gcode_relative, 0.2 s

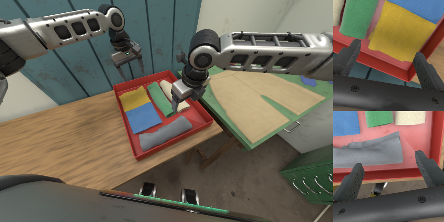R 406 -16 964, 17 9 -98, 68 -73 5, 81. L 540 224 975, 6 -8 -100, -70 71 -10, 83. Base. Head 8 52. Camera 115 10 1277, 61 9 -79, 14 -99 0

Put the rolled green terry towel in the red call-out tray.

T1 G91 G1 X-5.6 Y-8.5 Z6.7 A-0.3 B0.8 C1.7 S85.8
T2 G91 G1 X-18.1 Y7.5 Z5.6 A0.3 B0.3 C1.6 S83.2
